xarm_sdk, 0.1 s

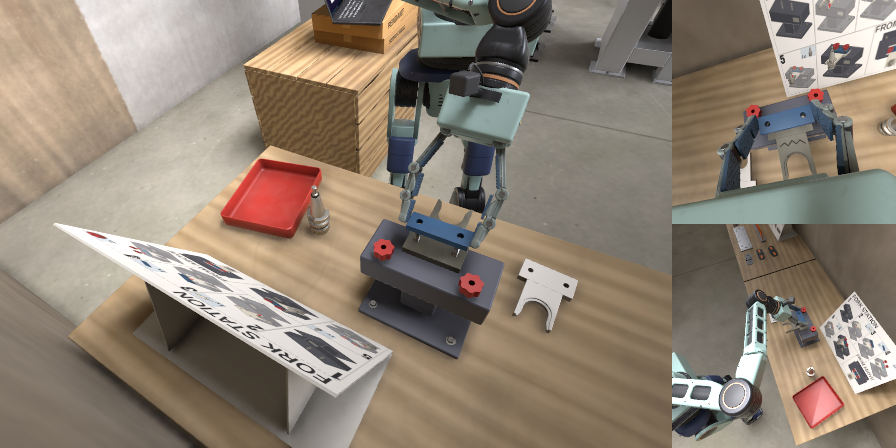R 670 -89 198, 60 -26 -76, -39 -92 0, 89. Camera 1001 -170 579, -63 -13 -76, -13 99 -7
arm.set_servo_cartesian([669.8, -89.5, 197.7, 179.8, -40.9, -22.7])
arm.set_gripper_position(549)

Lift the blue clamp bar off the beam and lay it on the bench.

arm.set_servo_cartesian([652.3, -102.5, 220.8, 179.8, -41.0, -23.5])
arm.set_gripper_position(484)
